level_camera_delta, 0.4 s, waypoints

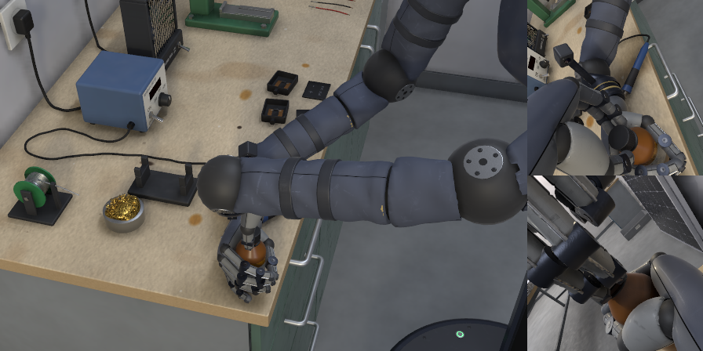R -2 885 741, 63 14 -76, -77 0 -64, 0, tips 15 41 119, 22 49 121, 5 45 121, -12 52 120, -28 80 110. L -31 824 780, 0 100 0, -9 0 -100, 25, tips 15 -25 124, 24 -66 126, 7 -64 126, -10 -40 66, -22 -39 60. Camera 941, -1 67 74, 100 1 0

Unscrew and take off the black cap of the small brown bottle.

R500500501500501500500t501524488i497485492m500498499r500498499l500499500 L500501500500500500495t500495501i500499500m500500500r500500500l500500500
